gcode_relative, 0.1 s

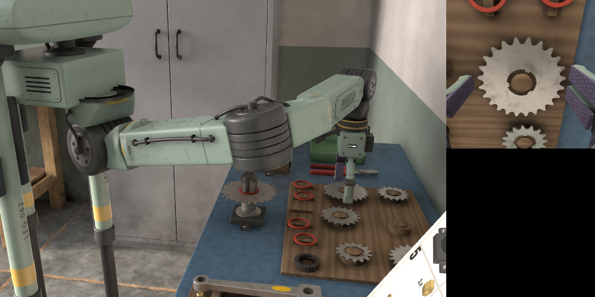R 691 250 19, 0 0 -100, -15 99 0, 110. Base. Camera 733 -738 459, -31 89 -34, 95 32 0

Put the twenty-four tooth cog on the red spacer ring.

G91 G1 X0.0 Y0.0 Z0.0 A0.0 B0.0 C0.0 S87.9
